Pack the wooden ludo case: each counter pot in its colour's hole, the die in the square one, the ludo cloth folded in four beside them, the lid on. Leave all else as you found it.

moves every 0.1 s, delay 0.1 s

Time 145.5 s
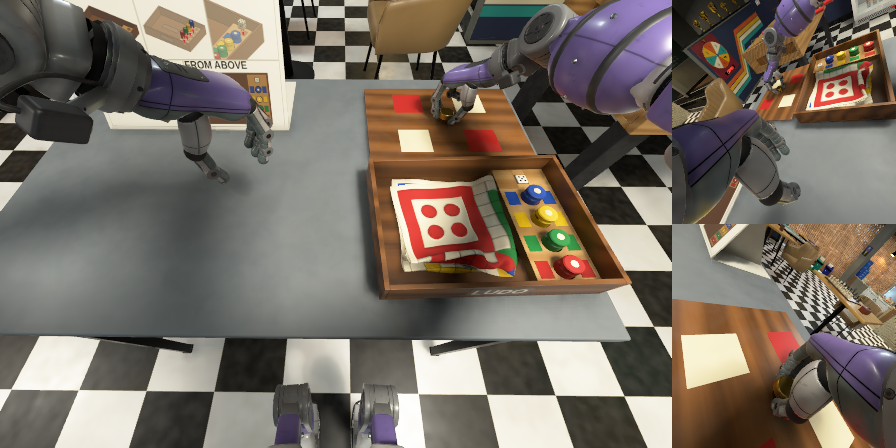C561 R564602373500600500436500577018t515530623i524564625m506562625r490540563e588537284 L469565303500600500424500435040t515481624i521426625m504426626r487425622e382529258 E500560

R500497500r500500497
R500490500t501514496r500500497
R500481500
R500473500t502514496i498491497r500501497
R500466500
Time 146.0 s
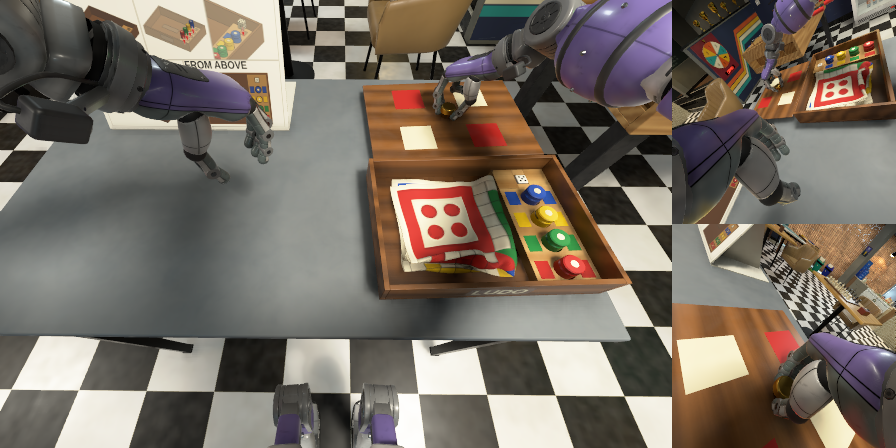C561 R564597373500600500436500577018t514530623i525563625m506562625r490541559e589535284 L469565303500600500424500435040t515481624i521426625m504426626r487425622e382529258 E500560

R499462500
R500462497t503514496r500501499
R500471483
R500482467e533483474
R500491456e537484467
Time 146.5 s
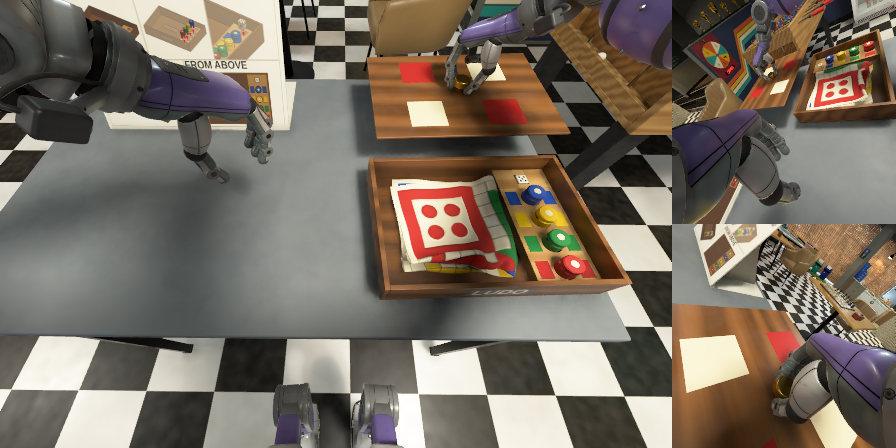C561 R564580366500600500436500577018t515530624i524563625m506561625r490542556e599525277 L469565303500600500424500435040t515481624i521426625m504426626r487425622e382529258 E500560

R499496452
R499499452499499500500
R499500451
R499499452
R499499451
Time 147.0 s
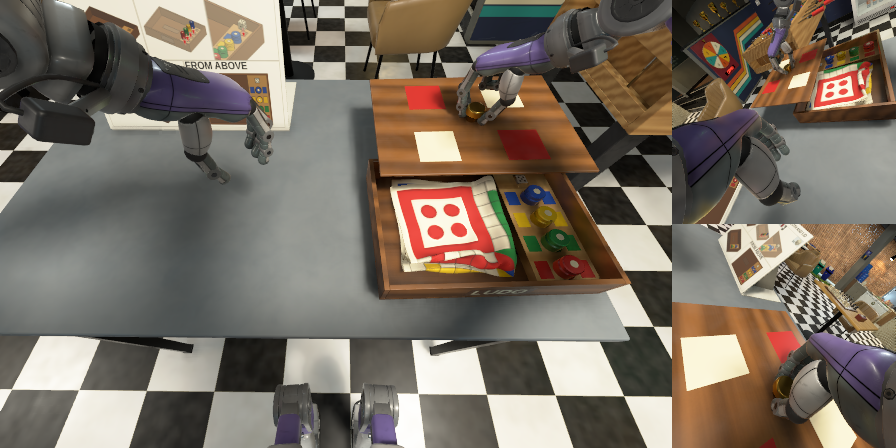C561 R563579340501600500436500577018t515530624i524563625m506561625r490542556e614522258 L469566303500600500424500435040t515481624i521426625m504426626r487425622e382529258 E500560

R499499452500499501500
R499499451
R499499452499499500500
R499499451
R500500453
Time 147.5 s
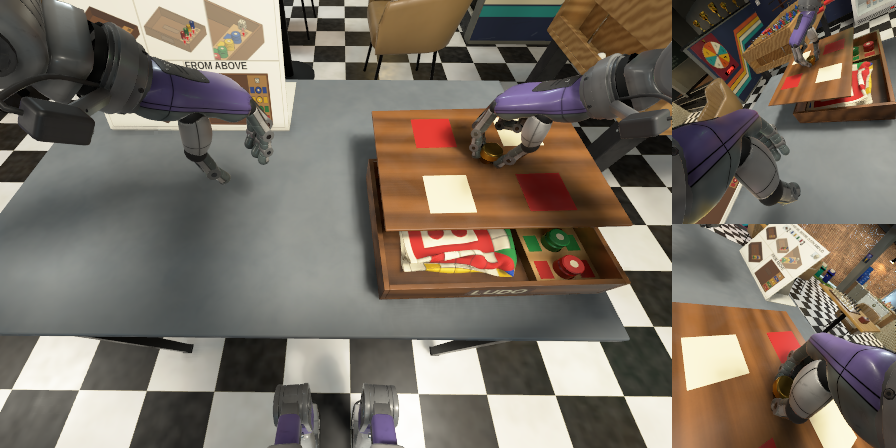C561 R562579317500600501435500576018t515530624i524563625m506561625r490542556e622524242 L469566303500600500424500435040t515481624i521426625m504426626r487425622e382529258 E500560

R500501457
R499505468
R499508480499499500500
R500506492
hold
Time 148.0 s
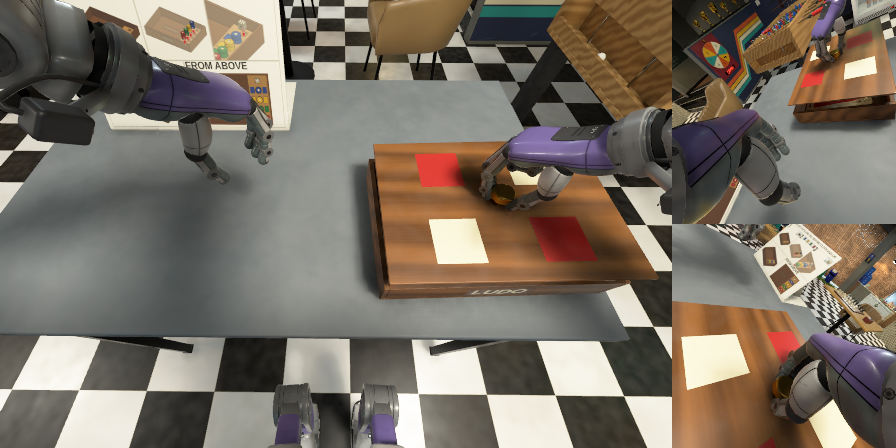C561 R562582300500600500434500575018t515530624i524563625m506561625r490542556e625527226 L469566303500600500424500435040t515481624i521426625m504426626r487425622e382529258 E500560

R500499500
hold
hold
R500501501498500500500
R500503502495500499500
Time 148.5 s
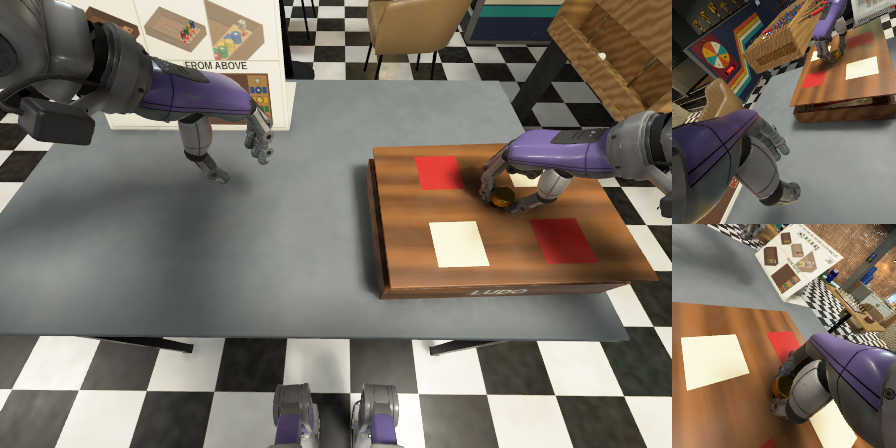C561 R562582300500600499434501575018t515530624i524563625m506561625r490542556e625527225 L469566303500600500424500435040t515481624i521426625m504426626r487425622e382529258 E500560

R501504502494500498500
R501504502495500498500
R500505501
R499506501
R497504502
